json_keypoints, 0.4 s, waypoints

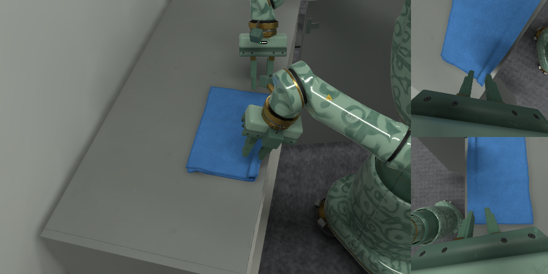R 444 -270 914, 25 37 -90, 83 -56 1, 25. L 578 -106 909, 25 -21 -95, -81 49 -32, 26. Camera 914 337 1613, -29 -58 -76, -86 50 -6
{"right": {"points": [413.5, -314.0, 1021.9, 425.3, -257.7, 914.3, 462.4, -282.6, 914.6]}, "left": {"points": [548.1, -81.2, 1022.7, 558.8, -95.0, 901.8, 596.4, -117.4, 916.5]}}

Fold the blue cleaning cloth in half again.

{"right": {"points": [456.9, -302.5, 1028.8, 458.9, -258.6, 914.4, 503.3, -280.7, 917.5]}, "left": {"points": [532.4, -92.5, 1021.4, 538.6, -117.7, 901.6, 585.2, -128.3, 916.7]}}
